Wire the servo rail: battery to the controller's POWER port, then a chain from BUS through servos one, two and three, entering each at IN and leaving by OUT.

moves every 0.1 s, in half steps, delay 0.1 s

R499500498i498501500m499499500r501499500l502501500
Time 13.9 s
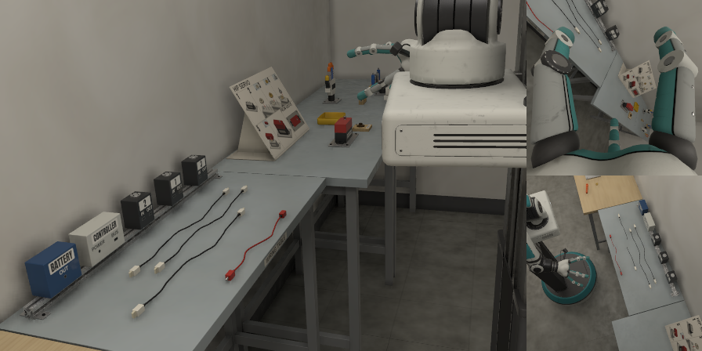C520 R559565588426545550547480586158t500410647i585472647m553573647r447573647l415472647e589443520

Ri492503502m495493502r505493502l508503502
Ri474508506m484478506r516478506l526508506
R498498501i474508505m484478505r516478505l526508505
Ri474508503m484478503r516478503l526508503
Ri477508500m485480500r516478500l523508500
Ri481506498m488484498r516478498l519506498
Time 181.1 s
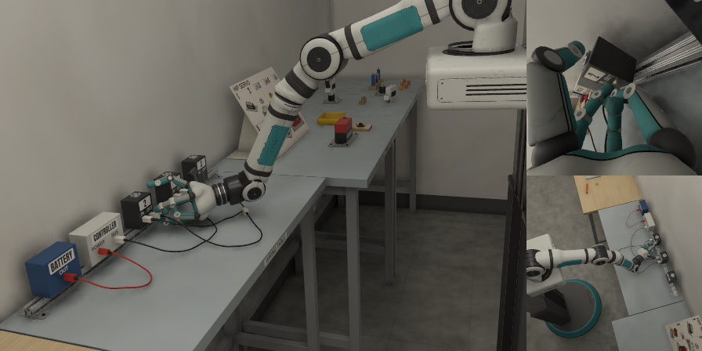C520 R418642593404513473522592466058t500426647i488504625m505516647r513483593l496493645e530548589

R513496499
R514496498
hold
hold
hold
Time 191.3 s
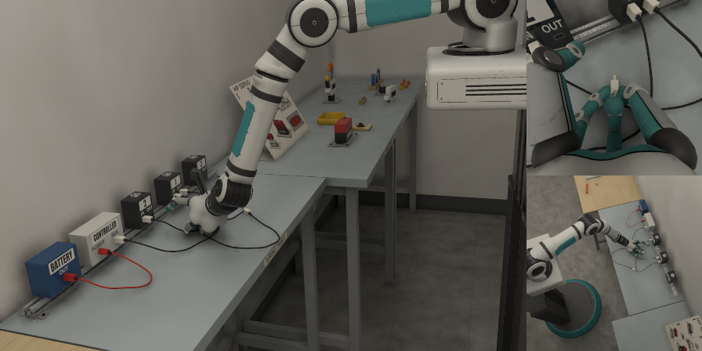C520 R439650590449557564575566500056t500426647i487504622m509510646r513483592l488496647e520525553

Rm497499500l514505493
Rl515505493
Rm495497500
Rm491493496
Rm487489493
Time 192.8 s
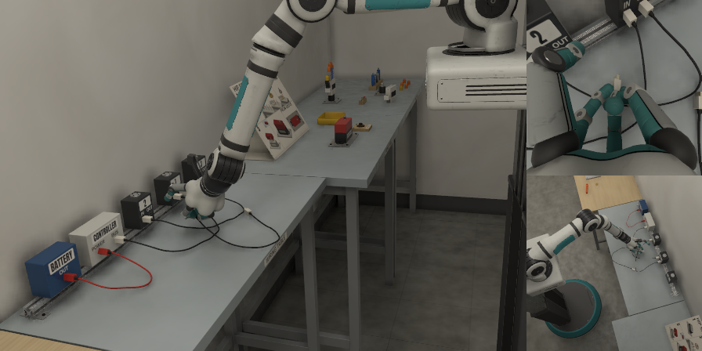C520 R440642589456570556578561486058t500426647i487504622m508514650r513483592l494494646e520513555

R498482501464506496500
R500484500464506498500
R500486500465500500500
R499486503466492501500
R499488503469484504500
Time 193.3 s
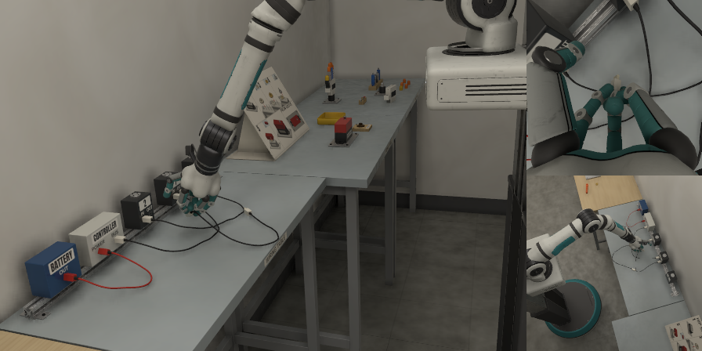C520 R439639588460586532579550465058t500426647i487504622m508514650r513483592l494494646e522502563

R499490503474476506500
R501492502477472508500
R501494502478470509500
R501494502479472513500
R499496503478474516500
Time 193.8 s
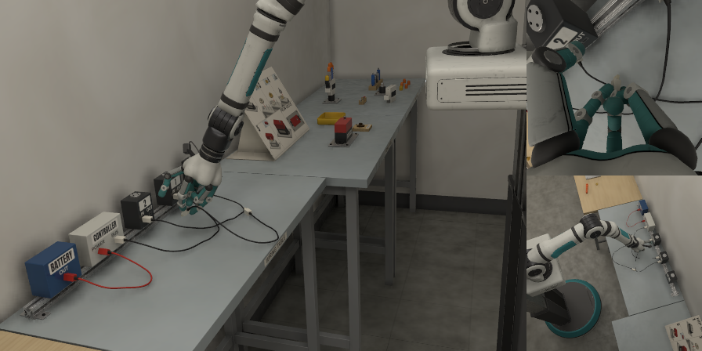C520 R437637588450587502584548474058t500426647i487504622m508514650r513483592l494494646e524498574

R499498503475482519500
R499500503474492522500
R496500502473500524500
R494498502473504524500
R494500502476508525500
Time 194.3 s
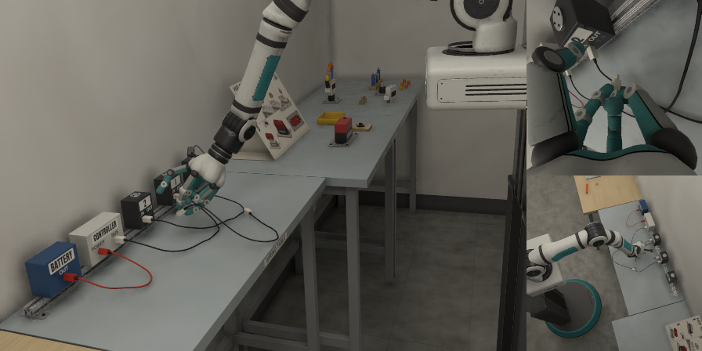C520 R435636587436573478576557469058t500426647i487504622m508514650r513483592l494494646e526502584

R494502502478510529500
R494506500481512532500
R490506502485512532500
R486506504490512533500
R484508504494514533500
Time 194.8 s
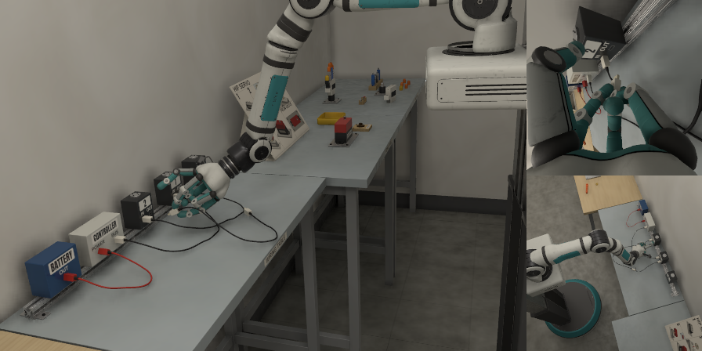C520 R431637587417549474555568452058t500426647i487504622m508514650r513483592l494494646e526513589

R481512506497514534500
R479516507501512532500
R480516509502508525500
R482512508503504518500
R489506505502502510500
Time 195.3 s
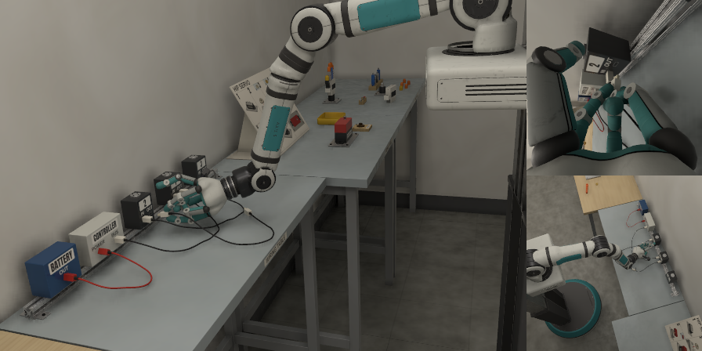C520 R425640590405524482530579447058t500426647i487504622m508514650r513483592l494494646e525531587

hold
hold
hold
R497498503506500504500
R493498505514500507500
R492498506518498507500
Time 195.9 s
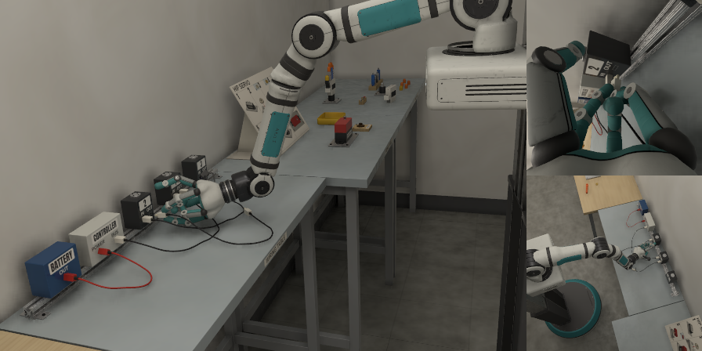C520 R424641590404521483527582449058t500426647i487504622m508514650r513483592l494494646e526536587

R492496508518498507500
R494498507516500506500
R498498505510500504500
R499496503
hold
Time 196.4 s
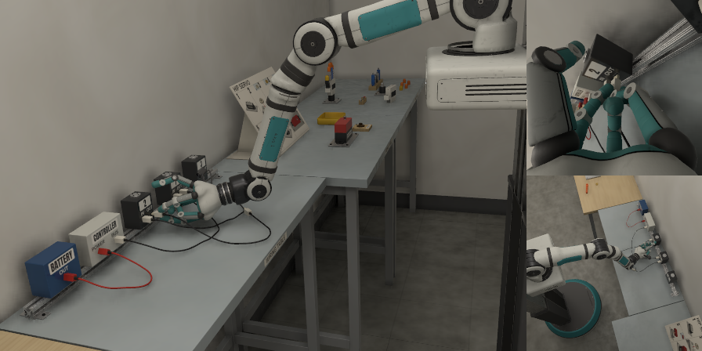C520 R421641591403517485522590462058t500426647i487504622m508514650r513483592l494494646e526539586

hold
R500500500
R496500500501500502500
R495500498
R495500498
R496498502
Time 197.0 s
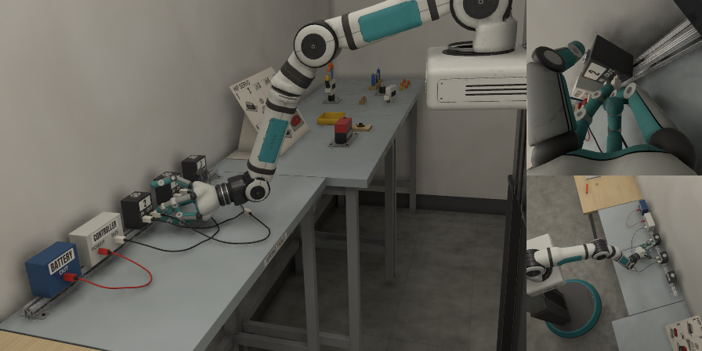C520 R420641591403517485521590462058t500426647i487504622m508514650r513483592l494494646e526541586

R497496503
R496496506
R494498507500500500500
hold
R497496503
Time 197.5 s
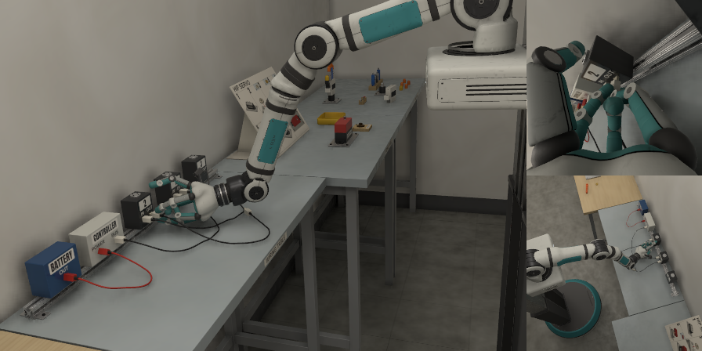C520 R419642592403517485521590462058t500426647i487504622m506515650r513483592l495494646e527541586

hold
hold
hold
R497496503498500496500
R497496503498500494500
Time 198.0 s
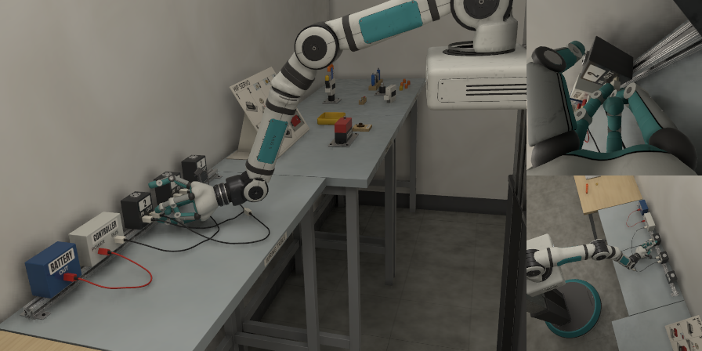C520 R419642592403517485522590462058t500426647i487504622m505515649r513483592l495493646e527541586

R499496503497500493500
R499496503497500493500
hold
hold
hold
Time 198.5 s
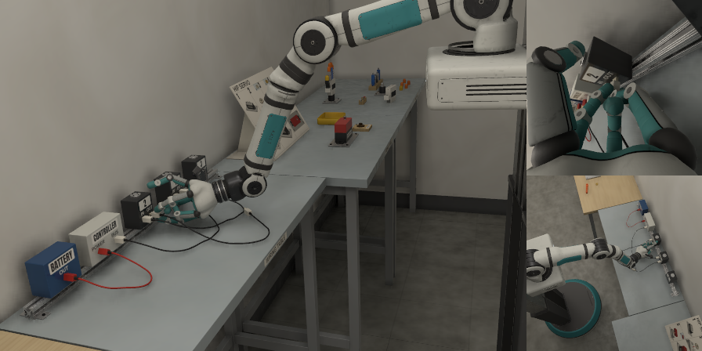C520 R419641592404522484526588460058t500426647i487504622m505515649r513483592l495493646e526538586

Ri505498509
hold
Ri505498509
Ri503499505
hold
Ri503499504
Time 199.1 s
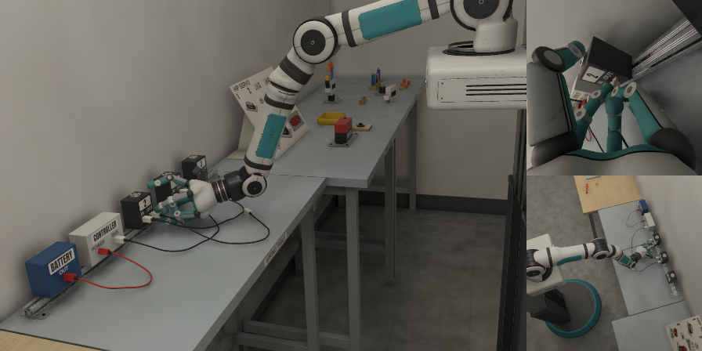C520 R419641592404522484526588460058t500426647i491503631m505515649r513483593l495493646e526538586

hold
hold
hold
R495496504
R492496506
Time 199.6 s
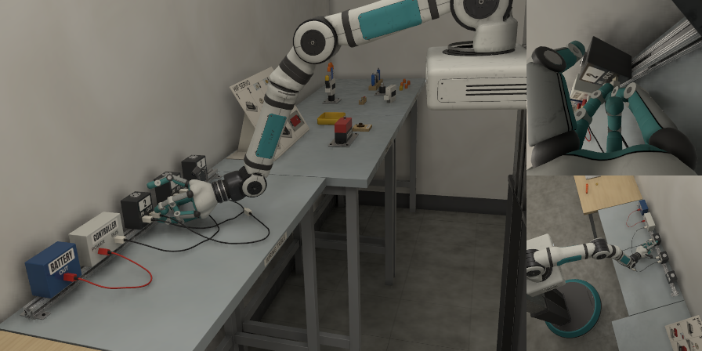C520 R419641592404522484527588460058t500426647i491503632m505515649r513483593l495493646e526538586

R490496507
R489498505i503499502
R487498505i506497504
R485496506i509496507
R486498508i512494511m495487494l508509494
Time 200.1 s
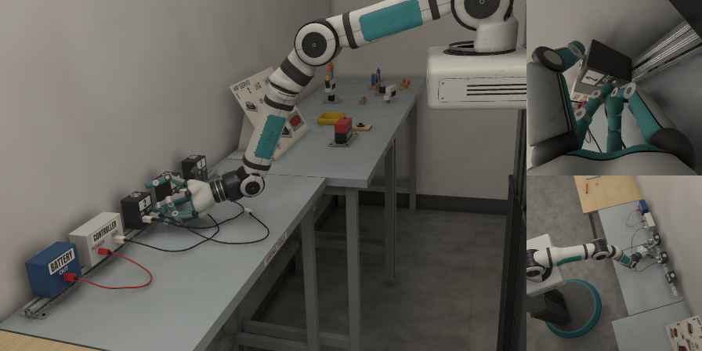C520 R417641592404522484526588460058t500426647i490504629m503516649r513483593l495492646e526540586

R486498508i516493514m496487494
Ri518492515
hold
hold
R494498500i505500506
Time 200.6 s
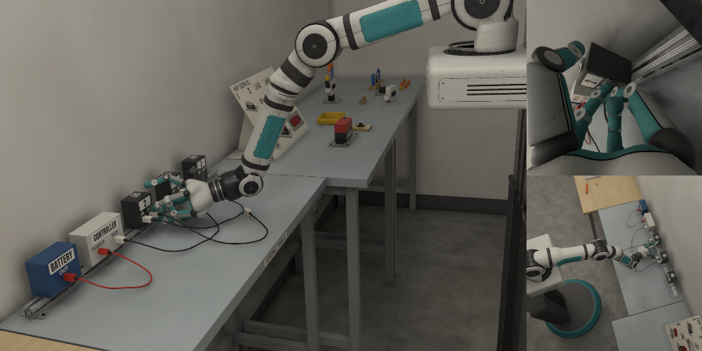C520 R416641593404522484527588460058t500426647i490502629m503515649r513483593l495492646e527541586

R499498498i508499509
R503498497i510499510
R505498496i513499511
R507498497i516498513
R507498497i518498513m494487493
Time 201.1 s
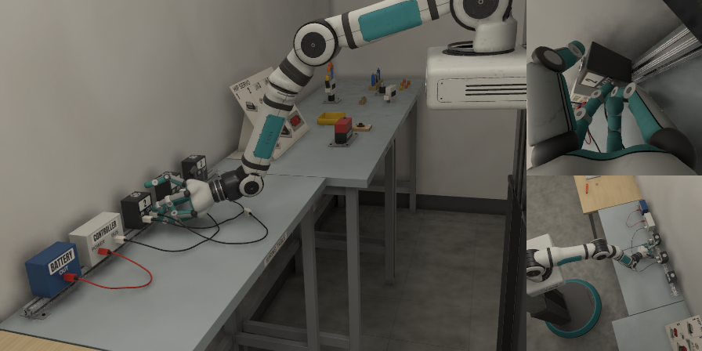C520 R417641593404522484526588460058t500426647i491503631m505515650r513483593l496492645e526540586

hold
hold
Ri501499501
Ri501498501
Ri494501491m504501498l490503501
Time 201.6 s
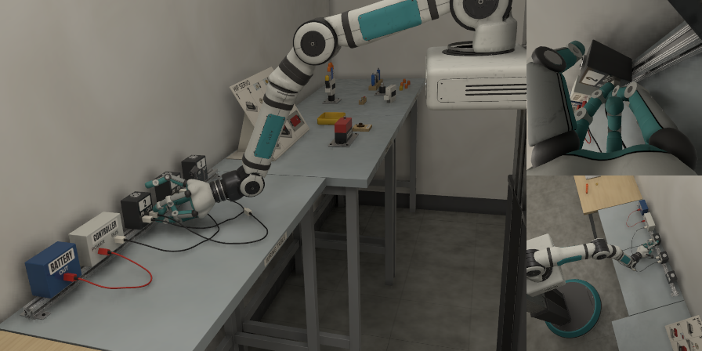C520 R417641592404522484526588460058t500426647i493503632m507515650r513483593l497492645e526539586

Ri492502488m512505500l486507501
Ri492502489m514504500l484512501
Ri495501494m511506499l484512499
Rm499500497l486507499
Rm494499497l489497499
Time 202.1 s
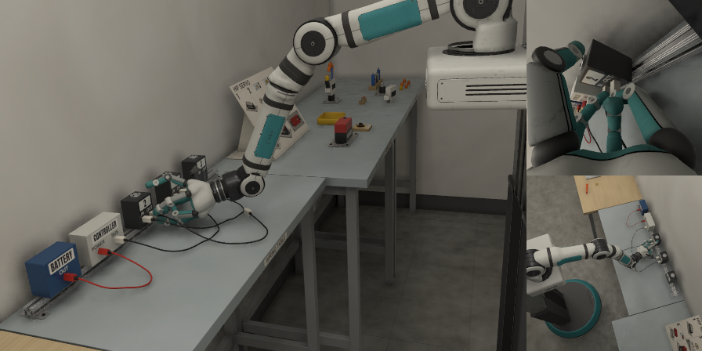C520 R418641592404522485526588460066t500426647i486504623m520519649r512483593l478504645e526539586

Rm493498498l499490501
Rl506490502
Rm498499500l508494501
hold
Rl503499500
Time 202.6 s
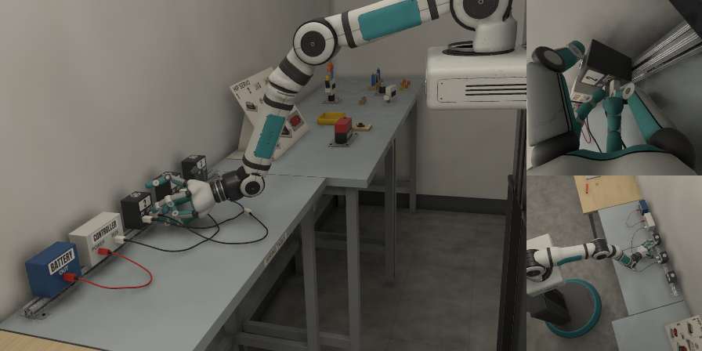C520 R418641592404522485526588460062t500426647i486504623m513517646r512483593l478494646e526539586

hold
hold
R519488509
R535478516
R542464517
R543452514
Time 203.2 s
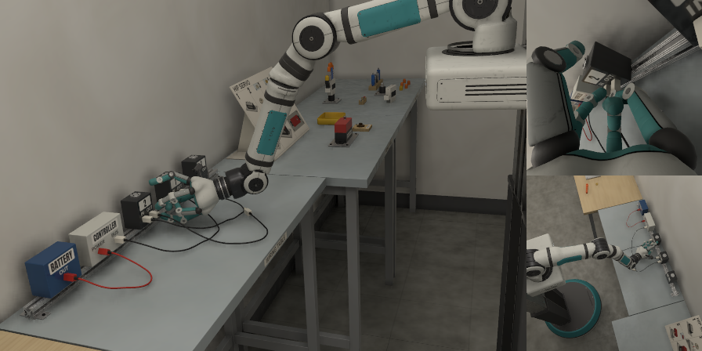C520 R421639594404522485526588460061t500426647i486504623m512517647r512483593l480493646e526535588

R539426505
R532404498
R523392492
R518390490
R512392488
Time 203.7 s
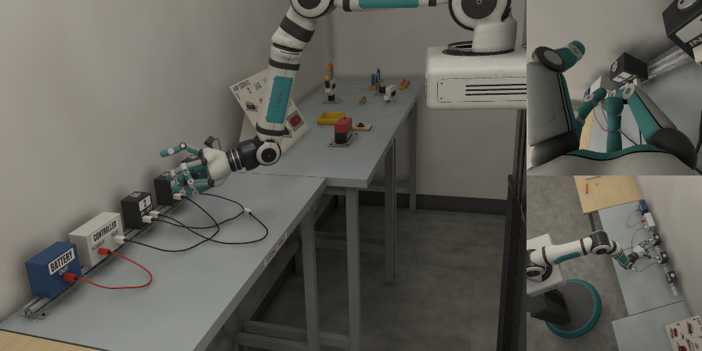C520 R430619595404522485526588460061t500426647i486504623m512517647r512483592l480493646e527510591

R509396490
R507414491
R506438493
R505466496
hold
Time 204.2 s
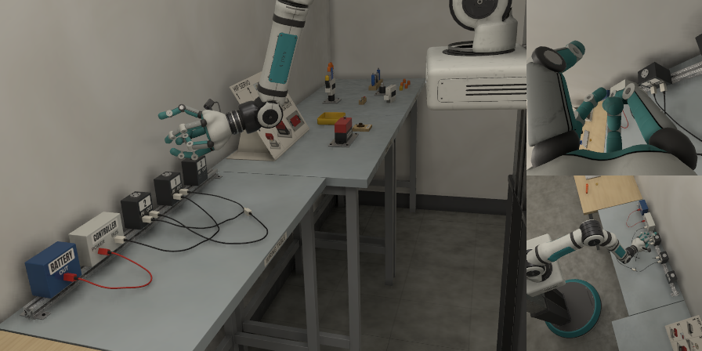C520 R433595592404522485526588460061t500426647i486504623m512517647r512483592l480493646e532488587

hold
hold
hold
R503504501e500508500
R503518501e500522500
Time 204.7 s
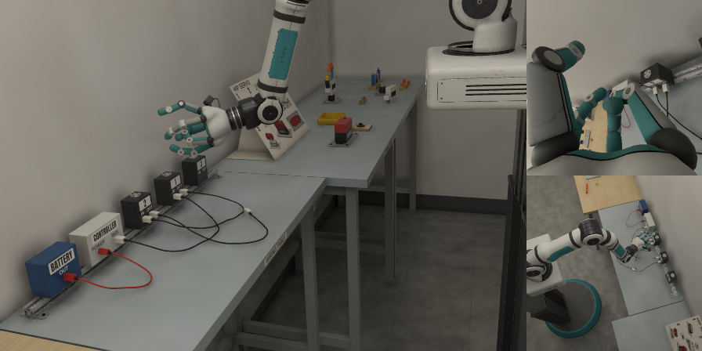C520 R433593592404522485526588460061t500426647i486504623m512517647r512483592l480493646e532486587

R503532501e500536500
R503542501e498546501
R503550501e496552502
R503550501e496552502
R501542502e498546501
